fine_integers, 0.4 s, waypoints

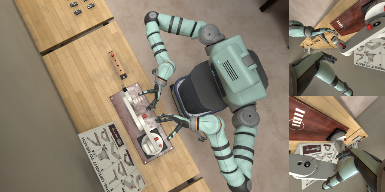R 548 -23 1016, 99 16 0, -15 88 -45, 77, tips 12 -5 105, 18 84 105, 3 84 105. L 518 135 1176, 99 15 0, -13 84 53, 81, tips 13 11 103, 18 -89 104, 3 -90 105. Base. Camera 591 94 2055, -5 -14 -99, -94 34 0
54750,-2262,101576,-4915,14968,-2386,7707,1247,-539,10469,1791,8436,10522,296,8421,10486,51762,13475,117566,3254,15624,5569,8060,1293,1106,10308,1792,-8938,10414,333,-8964,10547,0,0,0

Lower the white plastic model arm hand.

57139,-10174,95625,-8369,13746,-6060,7679,1254,-502,10463,1787,8430,10525,299,8441,10485,51758,13478,117571,3258,15623,5577,8060,1299,1109,10323,1755,-8874,10431,337,-8984,10545,-2,16,-2
